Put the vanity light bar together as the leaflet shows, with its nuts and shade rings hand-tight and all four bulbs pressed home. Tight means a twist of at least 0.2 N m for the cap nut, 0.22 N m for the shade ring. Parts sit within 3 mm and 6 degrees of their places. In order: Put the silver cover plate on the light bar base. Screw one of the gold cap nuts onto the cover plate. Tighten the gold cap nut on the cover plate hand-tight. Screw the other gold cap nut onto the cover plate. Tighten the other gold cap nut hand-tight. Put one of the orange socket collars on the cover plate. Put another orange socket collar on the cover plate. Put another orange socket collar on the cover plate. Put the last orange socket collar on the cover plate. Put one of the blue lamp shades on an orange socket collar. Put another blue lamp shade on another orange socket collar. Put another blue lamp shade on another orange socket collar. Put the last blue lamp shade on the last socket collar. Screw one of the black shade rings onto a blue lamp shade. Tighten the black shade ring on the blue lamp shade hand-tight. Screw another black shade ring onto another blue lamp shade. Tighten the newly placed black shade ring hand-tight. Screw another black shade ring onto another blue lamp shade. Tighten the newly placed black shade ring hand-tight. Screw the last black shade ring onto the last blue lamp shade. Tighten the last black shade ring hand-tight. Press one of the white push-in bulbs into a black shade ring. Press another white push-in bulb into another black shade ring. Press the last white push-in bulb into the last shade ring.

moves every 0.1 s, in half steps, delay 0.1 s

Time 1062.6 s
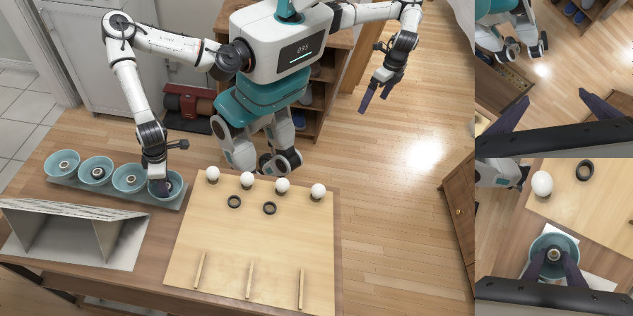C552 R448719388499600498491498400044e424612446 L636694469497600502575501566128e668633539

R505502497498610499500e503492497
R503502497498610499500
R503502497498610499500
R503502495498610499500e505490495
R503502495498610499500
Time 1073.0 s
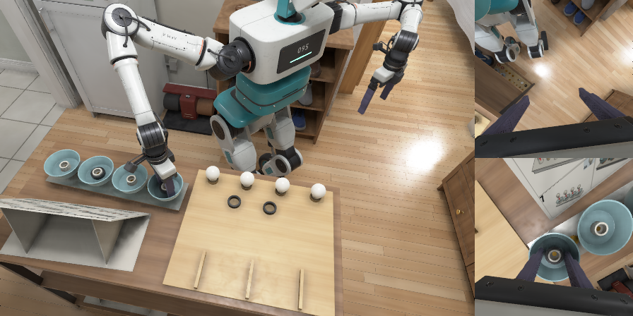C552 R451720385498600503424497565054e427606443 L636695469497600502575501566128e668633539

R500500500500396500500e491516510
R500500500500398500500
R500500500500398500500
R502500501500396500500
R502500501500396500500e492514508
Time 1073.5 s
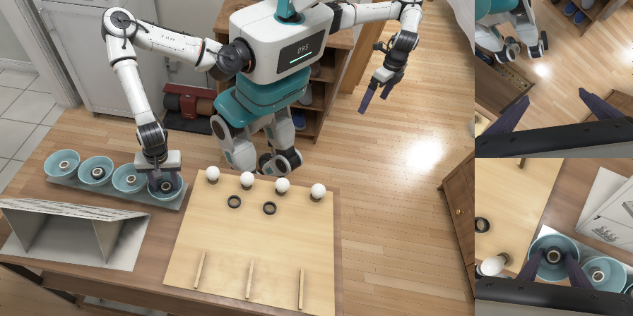C552 R451720387497600500402497482054e426609444 L636694469497600502575501566128e668634539

R500500500500396500500
R500500500500396500500
R500500500500398500500e494514509
R500500500500398500500
R500500500500396500500
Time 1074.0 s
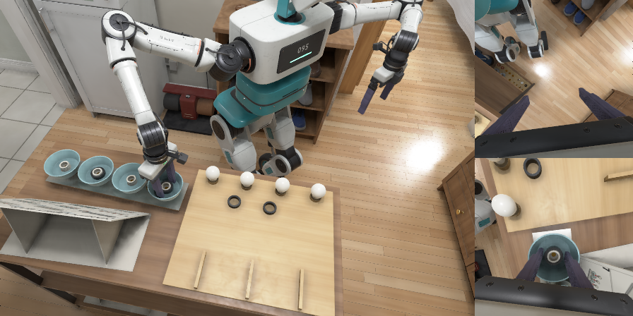C552 R450720388498600497471497404054e424613446 L636695469497600502575501566128e668633539

R500500500502396501500
R500500500502398501500e495512503
R498500499500398500500
R498500499500396500500
R500500500500396500500e497510503
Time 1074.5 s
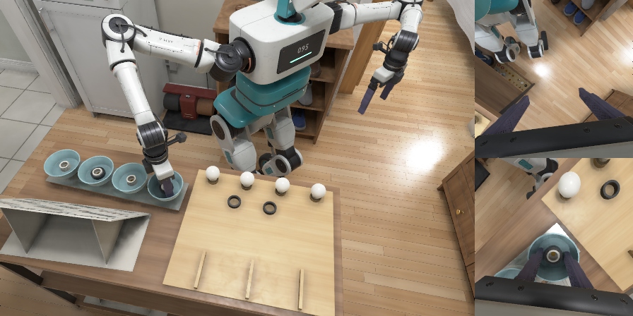C552 R447720387501600497565497424054e423615447 L636695469497600502575501566128e668633539

R502500501500396500500
R499500502500404500460
R500498500500436500460
R500498500500470500460
R500500500500490500500
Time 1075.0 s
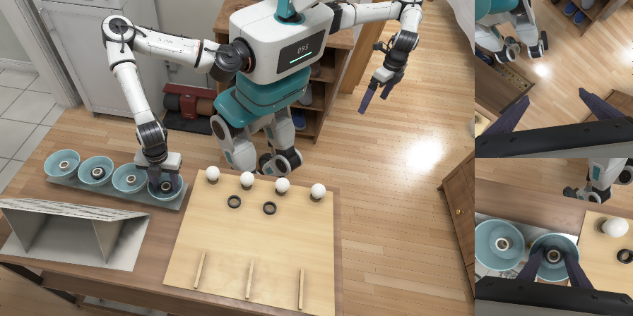C552 R447720385503600499600497493054e423616448 L636694469497600502575501566128e668634539

hold
R500500500500500500490
R500500500500500500490
R500500500500500500490
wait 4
R500502500500544500500e501500498
R500502500500588500500
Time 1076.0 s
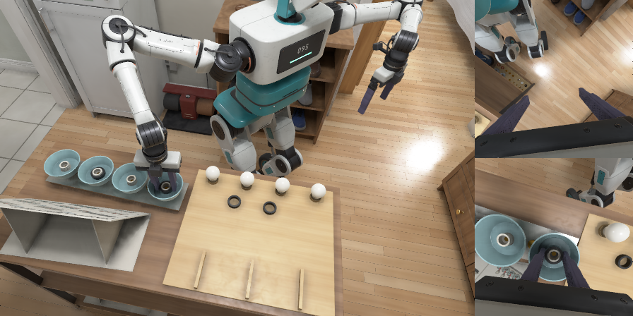C552 R447720386503600499600497491045e423616448 L636695469497600502575501566128e668634539

R500502500500602500500e501496496
R500502500500604500500
R500502500500604500500
R500500500500604500500e503494497
R502502501500604500500
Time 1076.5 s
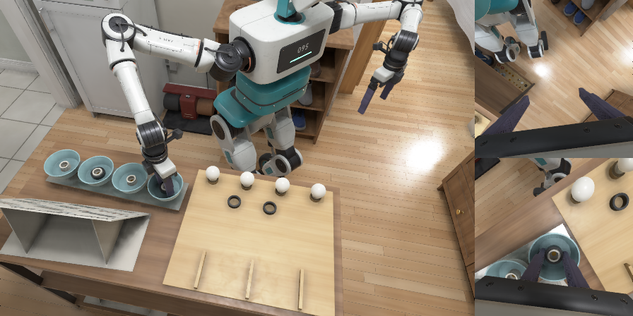C552 R448720387501600497547497412045e424614447 L636695469497600502575501566128e668633539

R502502501500602500500
R502502499500602500500e503494495
R501502498500604500500
R501502498500604500500
R501502498500604500500e504490493
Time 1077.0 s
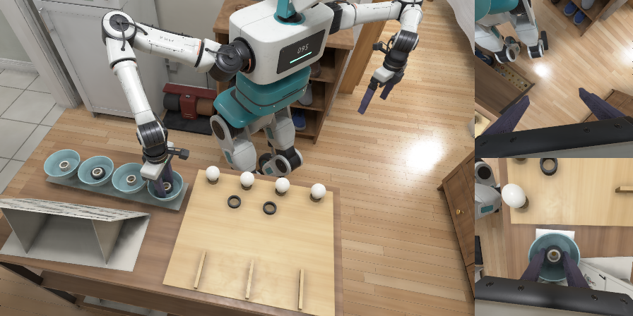C552 R450720388498600498452497412045e425611446 L636695469497600502575501566128e668634539

R501502498500604500500
R501502498498604499500
R501502496498602499500e503492497
R501502496500602500500
R501502496498604499500
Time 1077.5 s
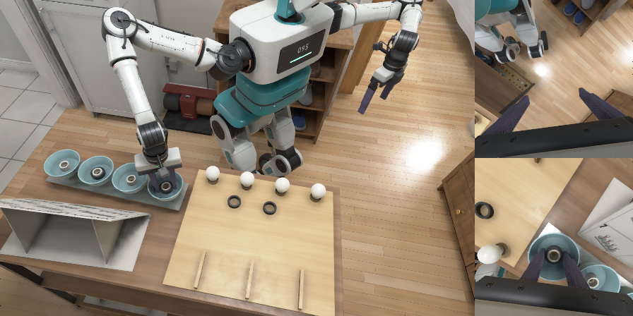C552 R451720387497600500402497483045e426609444 L636695469497600502575501566128e668633539

R501502496498604499500e505490495
R501502496500604500500
R501502498500604500500
R501502498498604499500e508488494
R501502498498604499500
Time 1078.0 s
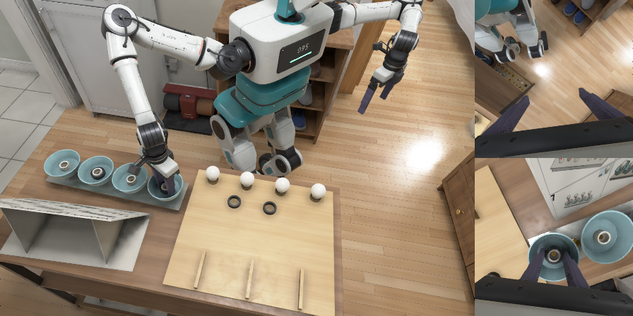C552 R451720385499600503432497573045e428605442 L636695469497600502575501566128e668633539

R501502498500602500500
R501502498500602500500e509486490
R501502498500604500500
R501500498500598500514
R501500498500566500509
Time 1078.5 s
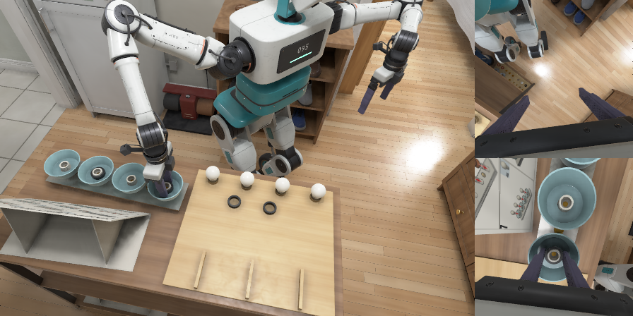C552 R449720384502600503534497594045e431600439 L636694469497600502575501566128e668633539

R501502498500530500500
R498502499500510500500
hold
hold
hold
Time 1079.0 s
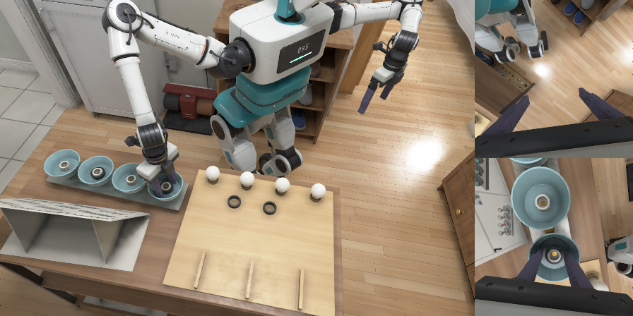C552 R449720384502600502554497584054e432599438 L636695469497600502575501566128e668633539

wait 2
R500500500499456502500e492512508
R500498500499412502500
R500500500500398500500
R500500500500396500500
R500500500500396500500e487520511
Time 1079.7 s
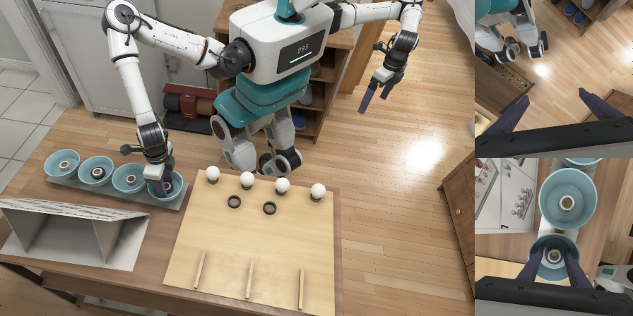C552 R450720384500600503494497600054e429603441 L636694469497600502575501566128e668634539

R502500501500396500500
R500502500500396500500
R500500500500398500500
R500500500500398500500e491516510
R500500500500396500500
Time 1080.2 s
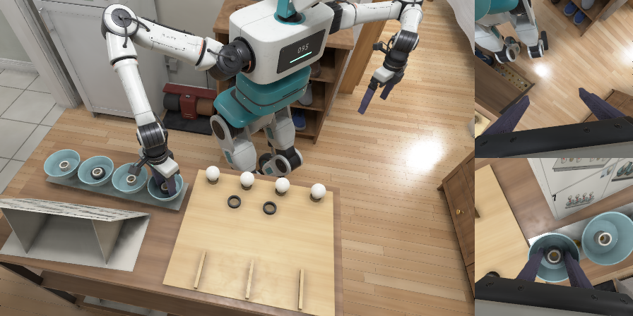C552 R452720385498600502418497557054e427606443 L636695469497600502575501566128e668633539

R500500500500396500500
R500500500500398500500e495512505
R500500500500398500500
R500500500500396500500e495512505
R500500500500396500500
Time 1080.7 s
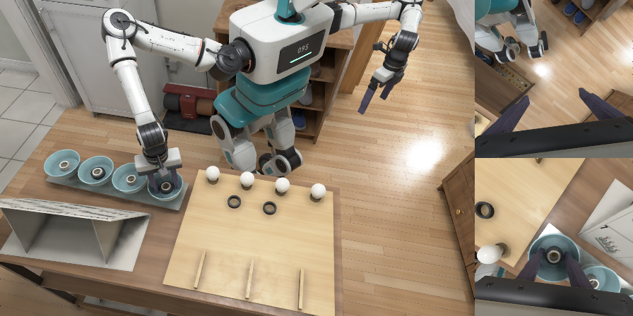C552 R451720387497600499411497454054e425610445 L636695469497600502575501566128e668633539

R500500500500396500500e495514505
R500500500500398500500
R500500500500398500500
R500500500500396500500e495512503
R500500500500396500500
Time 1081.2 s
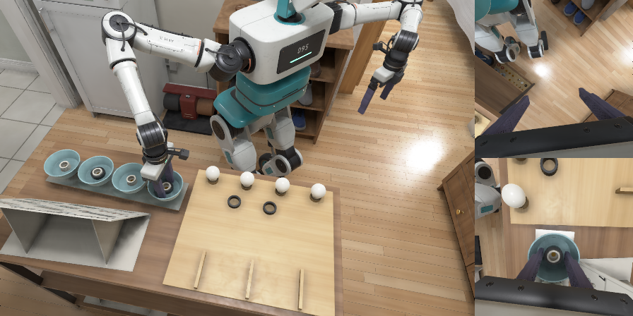C552 R449720388499600497491497400054e424613447 L636694469497600502575501566128e668633539

R500500500500396500500
R500500500500398500500e498510501
R500500500500398500500
R500500500499396502500
R500500500499396502500e498510501
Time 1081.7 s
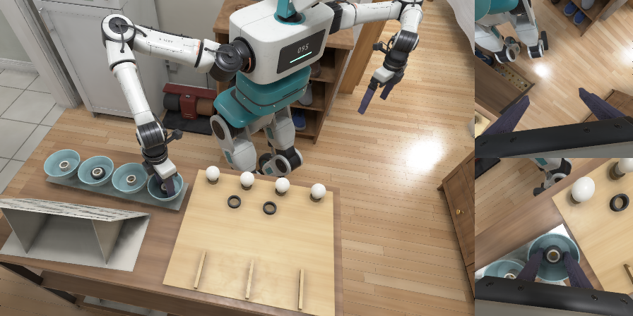C552 R447720387502600497579497438054e423615447 L636695469497600502575501566128e668633539

R500500500500404500460
R500500500500434500460
R500500500502470501460
R501500498502490501500
R501500498500498500460
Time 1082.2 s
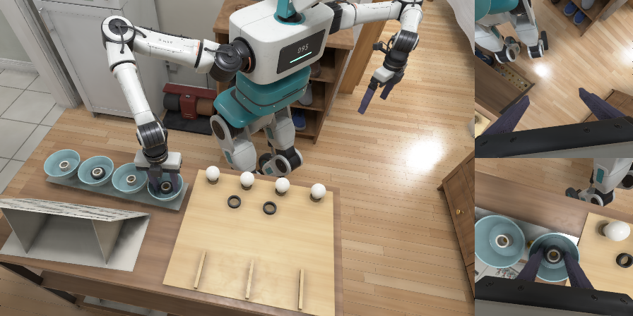C552 R447720385503600500600497495045e423616447 L636694469497600502575501566128e668633539

R502500499498500499490
R502500499498500499490
R502500499500500500490
hold
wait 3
R501500498500542500500e501500498
